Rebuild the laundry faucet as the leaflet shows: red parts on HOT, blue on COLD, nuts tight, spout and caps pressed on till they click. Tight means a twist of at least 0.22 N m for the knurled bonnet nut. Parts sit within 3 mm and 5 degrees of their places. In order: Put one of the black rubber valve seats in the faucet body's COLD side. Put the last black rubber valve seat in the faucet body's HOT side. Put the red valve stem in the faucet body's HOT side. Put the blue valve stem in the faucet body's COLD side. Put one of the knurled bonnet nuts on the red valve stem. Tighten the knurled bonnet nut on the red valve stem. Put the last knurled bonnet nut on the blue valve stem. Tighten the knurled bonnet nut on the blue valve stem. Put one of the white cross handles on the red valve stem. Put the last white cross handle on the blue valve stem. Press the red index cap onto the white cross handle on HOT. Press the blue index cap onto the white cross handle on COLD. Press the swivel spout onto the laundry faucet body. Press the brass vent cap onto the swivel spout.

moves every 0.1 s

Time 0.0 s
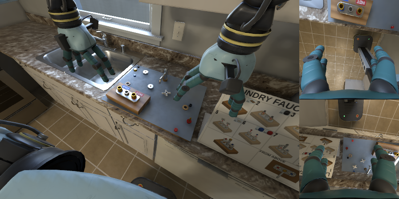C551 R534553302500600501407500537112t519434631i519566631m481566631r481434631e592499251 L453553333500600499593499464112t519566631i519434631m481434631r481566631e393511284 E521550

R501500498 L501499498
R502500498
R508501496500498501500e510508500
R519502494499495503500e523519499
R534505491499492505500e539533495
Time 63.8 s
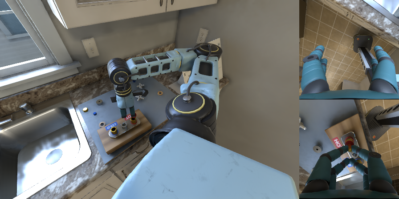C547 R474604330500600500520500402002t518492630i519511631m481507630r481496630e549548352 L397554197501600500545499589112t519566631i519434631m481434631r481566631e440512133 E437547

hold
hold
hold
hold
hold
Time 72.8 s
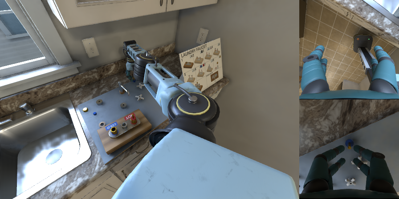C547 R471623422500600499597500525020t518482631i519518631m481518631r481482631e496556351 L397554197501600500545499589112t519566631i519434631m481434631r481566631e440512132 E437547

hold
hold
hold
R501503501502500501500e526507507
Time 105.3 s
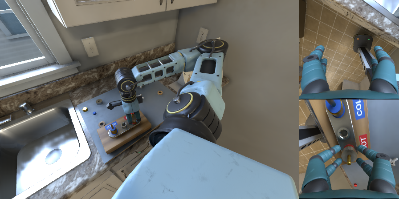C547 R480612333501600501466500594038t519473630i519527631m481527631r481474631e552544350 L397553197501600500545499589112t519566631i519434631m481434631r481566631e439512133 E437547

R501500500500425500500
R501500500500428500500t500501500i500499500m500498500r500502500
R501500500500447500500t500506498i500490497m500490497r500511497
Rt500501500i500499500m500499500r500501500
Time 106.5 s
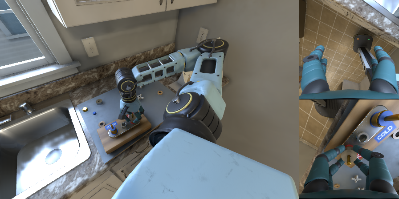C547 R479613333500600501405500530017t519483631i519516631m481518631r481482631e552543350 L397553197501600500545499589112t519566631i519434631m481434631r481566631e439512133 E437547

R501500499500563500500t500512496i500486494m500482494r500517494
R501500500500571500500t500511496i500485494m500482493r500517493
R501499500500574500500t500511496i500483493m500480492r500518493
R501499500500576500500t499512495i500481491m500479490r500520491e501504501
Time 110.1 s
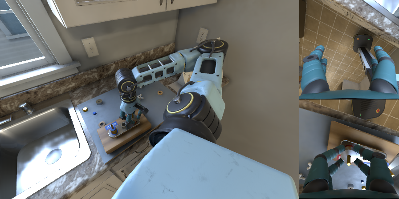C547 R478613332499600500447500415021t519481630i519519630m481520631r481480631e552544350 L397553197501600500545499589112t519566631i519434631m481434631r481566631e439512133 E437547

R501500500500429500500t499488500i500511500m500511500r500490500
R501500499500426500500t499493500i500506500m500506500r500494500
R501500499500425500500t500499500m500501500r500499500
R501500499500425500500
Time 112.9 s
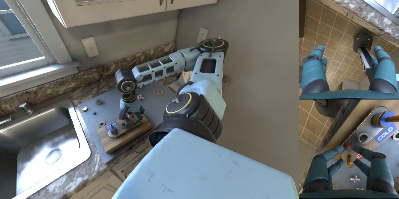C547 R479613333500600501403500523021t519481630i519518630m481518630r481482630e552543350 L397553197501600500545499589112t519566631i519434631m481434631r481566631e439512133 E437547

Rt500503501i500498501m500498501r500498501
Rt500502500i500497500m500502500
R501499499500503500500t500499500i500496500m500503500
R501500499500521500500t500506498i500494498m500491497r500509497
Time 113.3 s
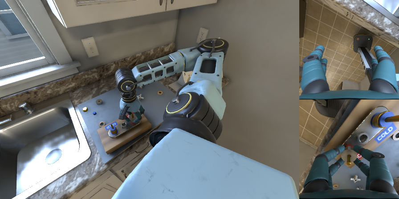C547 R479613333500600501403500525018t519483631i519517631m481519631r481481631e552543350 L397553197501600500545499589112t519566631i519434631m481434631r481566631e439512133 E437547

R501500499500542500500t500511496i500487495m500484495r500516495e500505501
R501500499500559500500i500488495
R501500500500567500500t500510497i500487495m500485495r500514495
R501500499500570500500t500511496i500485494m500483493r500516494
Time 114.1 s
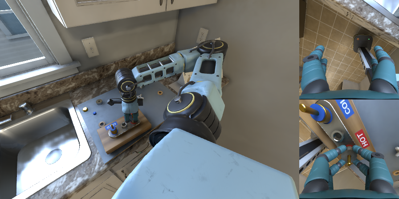C547 R480613333501600500496500600012t519486630i519515630m481515630r481485630e552544350 L397553197501600500545499589112t519566631i519434631m481434631r481566631e439512133 E437547

R501500499500572500500
R501500499500572500500
R501500499501572500500
R501500499501571500500
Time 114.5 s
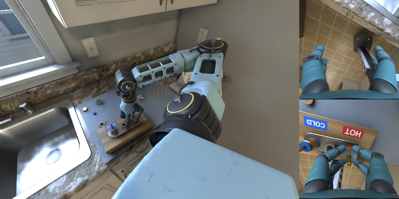C547 R480613332501600499574500567012t519486630i519515630m481515630r481485630e552544350 L397553197501600500545499589112t519566631i519434631m481434631r481566631e439512133 E437547

R501500499500571500500
R501500499500571500500
R501500499500568500500
R501500499500550500500
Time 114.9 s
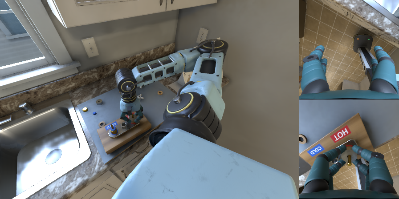C547 R480613331500600499600500507012t519486630i519515630m481515630r481485630e552544350 L397553197501600500545499589112t519566631i519434631m481434631r481566631e439512133 E437547

R501500499500529500500
hold
hold
hold
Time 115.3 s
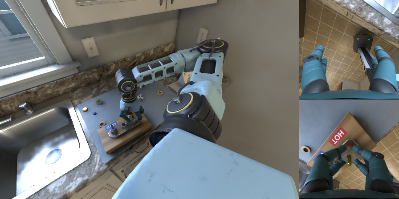C547 R479613331500600499598500481012t519486630i519515630m481515630r481485630e552544350 L397553197501600500545499589112t519566631i519434631m481434631r481566631e439512133 E437547

hold
R501500499501509500500
R501500499501517500500
R501500499500524500500
R501499499500527500500
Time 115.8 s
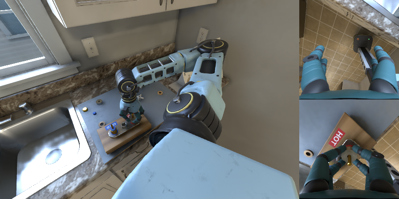C547 R479613331500600499595500468012t519486630i519515630m481515630r481485630e552544350 L397553197501600500545499589112t519566631i519434631m481434631r481566631e439512133 E437547

R501500499500528500500
R501500498500528500500
R501500498500528500500
R501500498500528500500t499512495
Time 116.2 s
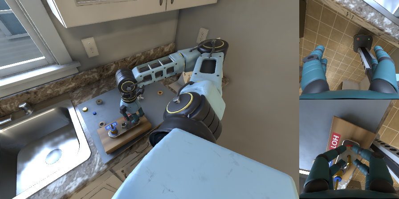C547 R479613331500600499581500441012t519486630i519515630m481515630r481485630e552544350 L397553197501600500545499589112t519566631i519434631m481434631r481566631e439512133 E437547

R501500498500528500500
R501500498500528500500
R500500498500528500500
R500500499500528500500
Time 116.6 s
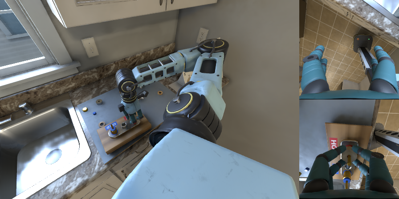C547 R479613331499600499560500420012t519486630i519514630m481515630r481485630e552543350 L397553197501600500545499589112t519566631i519434631m481434631r481566631e439512133 E437547

R500500499500528500500
R500500499500528500500
R500500499500528500500
R501500499500527500500
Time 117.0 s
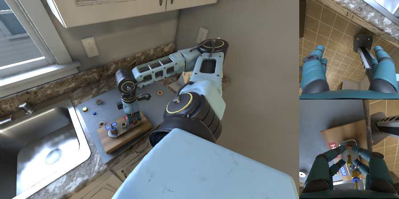C547 R478613331499600499533500406012t519485630i519514630m481515630r481485630e552543350 L397553197501600500545499589112t519566631i519434631m481434631r481566631e439512133 E437547

R501500499500523500500
R501500499500518500500
R501499499500497500500i501483492m501478489r501519491
hold
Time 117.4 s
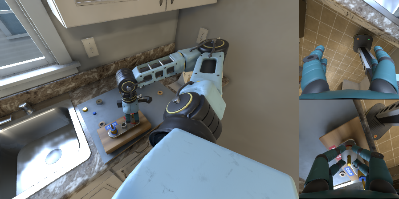C547 R478613331499600499516500401012t519485630i519514630m481515630r481486630e552543350 L397553197501600500545499589112t519566631i519434631m481434631r481566631e439512133 E437547

hold
hold
hold
R501500499500504500500t499515494i501479490m501475487r501523488
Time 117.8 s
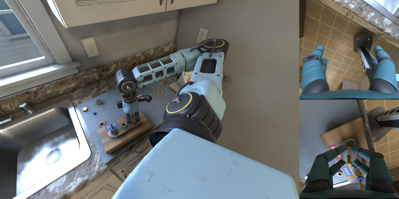C547 R478613331499600499523500403012t519485630i519514630m481515630r481485630e553543350 L397553197501600500545499589112t519566631i519434631m481434631r481566631e439512133 E437547

R501500499500508500500t499520490i501472484m501468481r501530482
R501500499500511500500t499521490i501471484m501467480r501531482
R501500499500512500500
R500499499500509500500
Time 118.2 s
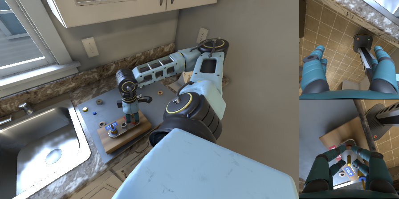C547 R478613331499600499515500401011t519486630i519513629m481515630r481486630e552543350 L397553197501600500545499589112t519566631i519434631m481434631r481566631e439512133 E437547

R500499499500506500500m501466479
Rt500522489i500471483m500467481r500531482
hold
hold
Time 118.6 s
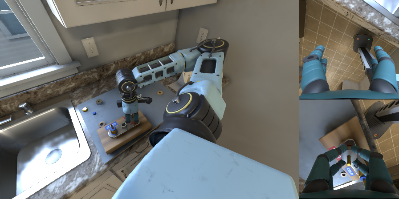C547 R478613331499600499511499401007t520489629i519512629m481515630r481486630e552543350 L397553197501600500545499589112t519566631i519434631m481434631r481566631e439512133 E437547

hold
Rt498514492i500475485m500471483r500528484
Rt499503498i500490495m500486493r500513494
Rt499489502i500508501m500505500r500495500
Rt499484503i500514502m500512501r500488501
Rt499483502i500516502m500513501r500487501
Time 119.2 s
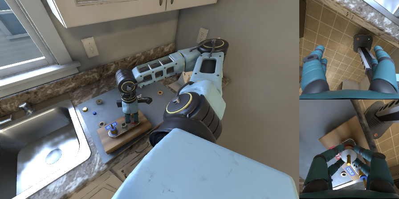C547 R478613331499600499510500401026t520478631i519520631m481521631r481479630e552543350 L397553197501600500545499589112t519566631i519434631m481434631r481566631e439512133 E437547

R501500500t498489501i500514501m500509501r500489501
Rt498497500i500505500m500503500r500496500
Rt499501500i500501500r500500501
R502494499t500502500i500498500r500501500
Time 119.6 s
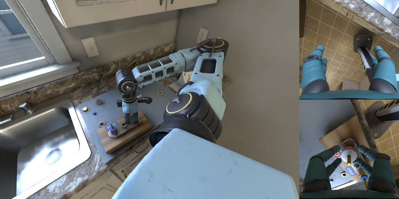C547 R478613331499600499510500400040t518472631i519528631m481527631r481472631e552543350 L397553197501600500545499589112t519566631i519434631m481434631r481566631e439512133 E437547

R501483499i500498500r500501500
R499469501500498500500t500503499i500496499m500496499r500504499
R495457505500494500500t500508498i500488497m500487497r500513497
R484457512500485500500t500504499i500495499m500495499r500505499
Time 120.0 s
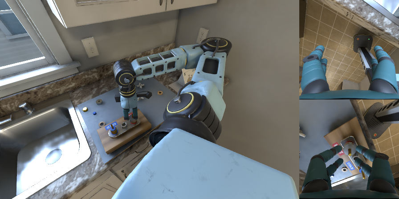C547 R477604332499600500513500401027t519478630i519521630m481520629r481479630e553542349 L397553197501600500545499589112t519566631i519434631m481434631r481566631e439512133 E437547

R469468521500474500500t500508498i500488497m500489497r500512497
R456486530500461499500t500497502i500505502m500506502r500494502
R448504536501450499500t500496502i500506502
R444518540501443500500r500492502
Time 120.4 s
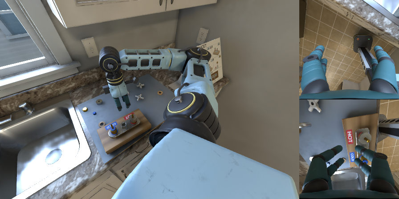C547 R464599341500600499552499414030t519476631i519523631m481522631r481477631e542552354 L397553197501600500545499589112t519566631i519434631m481434631r481566631e439512133 E437547

R442526543501439500500e445536507
R440530545501437501500
R437531545501435501500
R436532545502435501500
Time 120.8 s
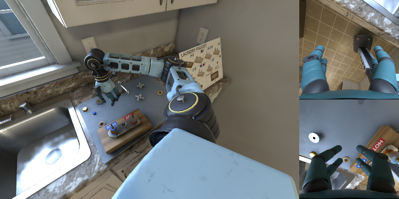C547 R446608355501600497594498466033t519475631i519525631m481525631r481475631e523562356 L397553197501600500545499589112t519566631i519434631m481434631r481566631e440512133 E437547

R435533544502435501500
R439533542502437502500
R445531537502441502500
R458528530503452502500
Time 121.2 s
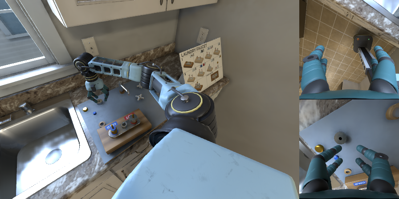C547 R428618368502600497595499531033t519475631i519525631m481525631r481475631e503566351 L397553197501600500545500589112t519566631i519434631m481434631r481566631e440512132 E437547

R472526520503469502500
R484521512
R493514506
hold
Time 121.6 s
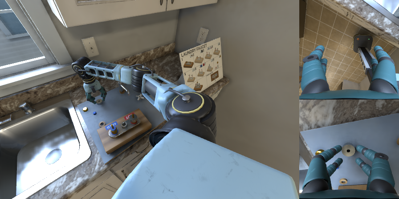C547 R422625373501600499587500549033t519475631i519525631m481525631r481475631e493567348 L397553197501600500545499589112t519566631i519434631m481434631r481566631e440512133 E437547

hold
R501501500
hold
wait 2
R500505499
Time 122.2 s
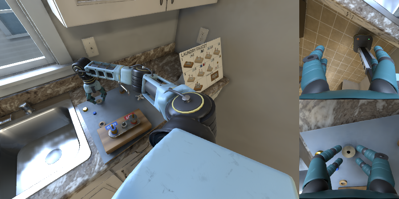C547 R422625373500600500587500549033t519475631i519525631m481525631r481475631e493567347 L397553197501600500545499589112t519566631i519434631m481434631r481566631e440512133 E437547

R500510499
R500513499
R500513499
R501509499
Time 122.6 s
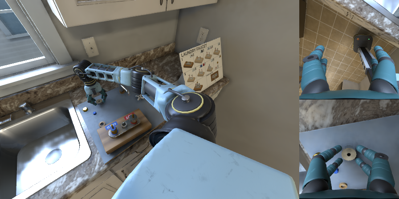C547 R422628373501600499587500549033t519475631i519525631m481525631r481475631e493568347 L397553197501600500545499589112t519566631i519434631m481434631r481566631e440512133 E437547

R501505499
hold
Rt500507500i500494500m500494500r500506500
Rt500503499i500498499m500498499r500502499
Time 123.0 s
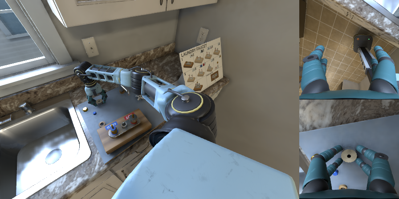C547 R422630373501600500587500549033t519476631i519525631m481524631r481475631e492569347 L397553197501600500545499589112t519566631i519434631m481434631r481566631e440512133 E437547

Rt500506498i500491498m500491498r500509498
Rt500506500i500495500m500495500r500505500
Rt500504501
Rt500500501i500497501m500502501r500500501
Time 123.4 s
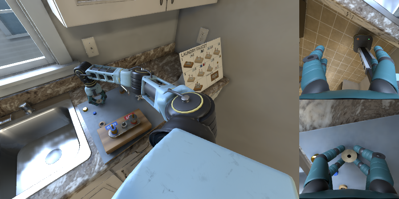C547 R421630373500600500587500549019t519483631i519518630m481518631r481482630e492569347 L397553197501600500545499589112t519566631i519434631m481434631r481566631e440512133 E437547

Rt500498500i500496500r500498500
Rt500505498i500494498m500493498r500506498
Rt500510496i500489495m500486495r500513495
Rt500509497r500512496
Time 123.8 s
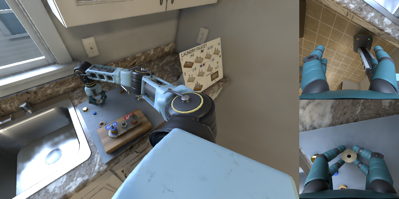C547 R421630373500600500587500549015t519485630i519515631m481516631r481483630e492569347 L397553197501600500545499589112t519566631i519434631m481434631r481566631e440512133 E437547

Rt500509497i500488495m500488495r500513495
Rm500488496r500512496
hold
R501497500
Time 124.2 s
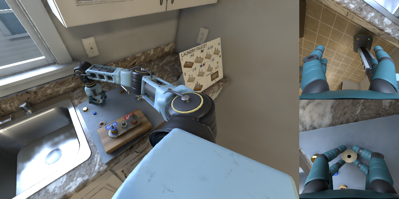C547 R422630373500600500587500549013t519486630i519515630m481516630r481484630e492569347 L397553197501600500545499589112t519566631i519434631m481434631r481566631e440512133 E437547

R501487500
R502474498500498500500
R508461488500488500500
R516454476500475500500
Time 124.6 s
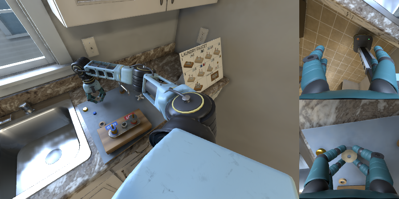C547 R422622371500600500584500554013t519486630i519515630m481516630r481484630e494567348 L397553197501600500545499589112t519566631i519434631m481434631r481566631e440512132 E437547

R528454460500458500500i500486495m500486494r500514495
R537456448500445499500t499510497i500485494m500484494r500516494
R544459439499436499500t499511496i500483493m500482493r500517493
R546462435499432498500
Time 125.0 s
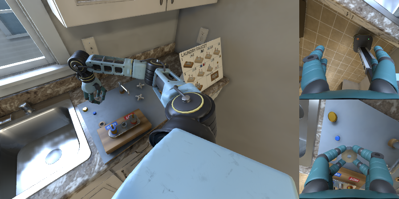C547 R433609357499600501541499591012t519486630i519515630m481516630r481485630e506564353 L397553197501600500545499589112t519566631i519434631m481434631r481566631e440512133 E437547

R547463433499430498500
R547463433499430498500
R545465436499430498500
R542467439499431498500
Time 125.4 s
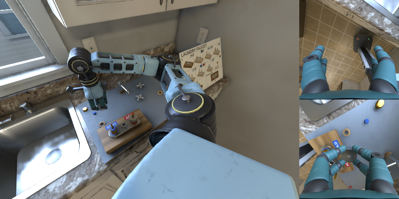C547 R446597337499600502468498595012t519486630i519515630m481515630r481485630e517560356 L397553197501600500545499589112t519566631i519434631m481434631r481566631e440512133 E437547

R540473442499436498500
R537482446499444498500
R529501457499459498500
R520520471499473498500
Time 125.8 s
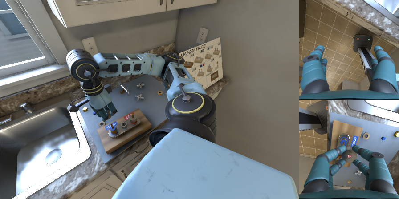C547 R456593322499600502422498562012t519486630i519515630m481515630r481485630e520558357 L397553197501600500545499589112t519566631i519434631m481434631r481566631e440512133 E437547

R512532483
R508534492499493499500
R505524496
R503513498
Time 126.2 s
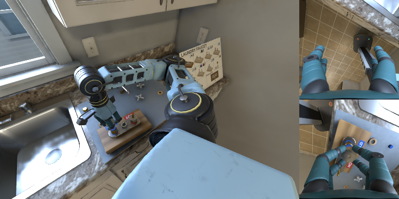C547 R458602319501600501417500555012t519486630i519515630m481515630r481485630e522560356 L397553197501600500545499589112t519566631i519434631m481434631r481566631e440512133 E437547

hold
hold
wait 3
R501500500
R502501500
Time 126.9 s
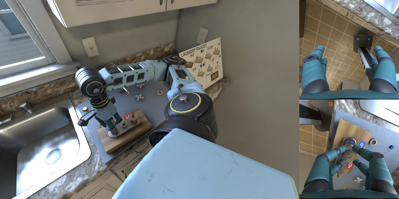C547 R458603319500600501417500555012t519486630i519515630m481515630r481485630e523561356 L397553197501600500545499589112t519566631i519434631m481434631r481566631e440512133 E437547

R502502500
R502504500
R502506500
R501507500
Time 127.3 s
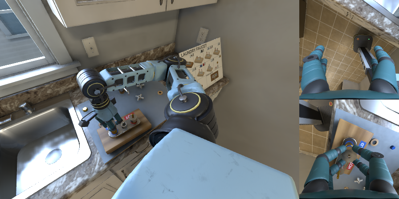C547 R458605319500600501417500555012t519486630i519515630m481515630r481485630e523561356 L397553197501600500545499589112t519566631i519434631m481434631r481566631e440512133 E437547

R501507500
R501507500
R501507500
R501507499
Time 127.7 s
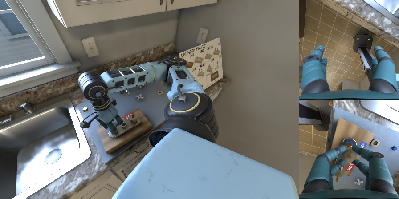C547 R458607319500600501417500555012t519486630i519515630m481515630r481485630e524561356 L397553197501600500545499589112t519566631i519434631m481434631r481566631e440512133 E437547

R501507499
R501507499
R501507500
R501507500
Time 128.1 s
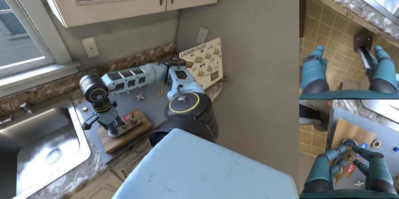C547 R458610319501600501417500555012t519486630i519515630m481515630r481485630e524562356 L397553197501600500545499589112t519566631i519434631m481434631r481566631e440512133 E437547

R501507500
R501507499
R501506499
hold
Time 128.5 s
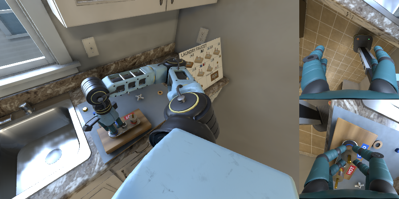C547 R458612319500600501417500555012t519486630i519515630m481515630r481485630e524563356 L397553197501600500545499589112t519566631i519434631m481434631r481566631e440512133 E437547

R501502500
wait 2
R502502500t500513494i500482491m500481491r500519491
R502503500500504500500i500481491m500480491r500520491
R502503501500522500500
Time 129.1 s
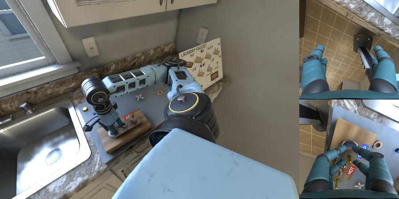C547 R458612319500600501417500556012t519487630i519514630m481515630r481485630e524563356 L397553197501600500545499589112t519566631i519434631m481434631r481566631e440512133 E437547

R501502501499543500500
R501502500499560500500
R501502500500568500500
R501502500500572500500
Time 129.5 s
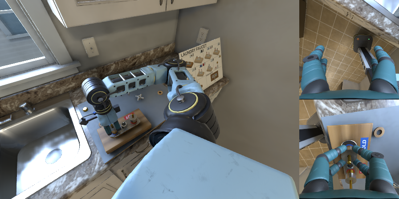C547 R459612319501600501456500590012t520487630i519514630m481515630r481485630e524563356 L397553197501600500545499589112t519566631i519434631m481434631r481566631e439512133 E437547

R501502500500573500500
R501502500500574500500
R502502500500574500500
R502502500500574500500
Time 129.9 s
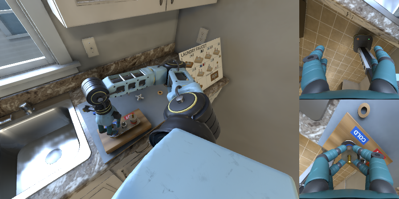C547 R459612318501600500533500594012t520487630i519514630m481515630r481485630e524564355 L397553197501600500545499589112t519566631i519434631m481434631r481566631e440512133 E437547

R502502500500573500500
R502502500500573500500
R502502499500573500500e500500500
R501502499500574500500
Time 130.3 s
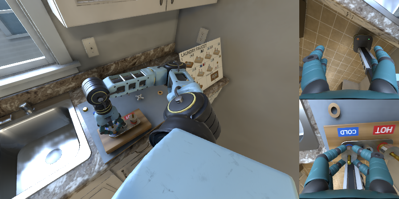C547 R459612317501600499585500552012t520487630i519514630m481515630r481485630e525565355 L397553197501600500545499589112t519566631i519434631m481434631r481566631e440512133 E437547

R501502499500574500500
R501502499500574500500
R502502499500573500500
R502502499500573500500
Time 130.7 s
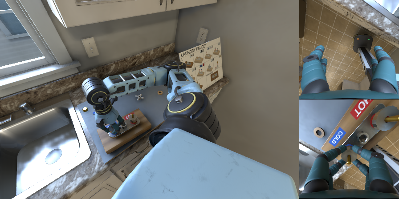C547 R458612317500600499594500466012t520487630i519514630m481515630r481485630e524565355 L397553197501600500545499589112t519566631i519434631m481434631r481566631e440512133 E437547

R502502500500573500500
R502502500500574500500
R502503500500574500500
R501502500500574499500
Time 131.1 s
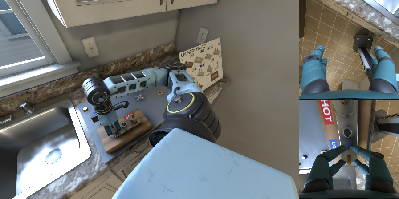C547 R458612317499600499542500409011t520487630i519514630m481515630r481485630e525566355 L397553197501600500545499589112t519566631i519434631m481434631r481566631e440512133 E437547

R501502500500573499500
R501502500500573500500
R501502500500570500500
R501502500500552500500
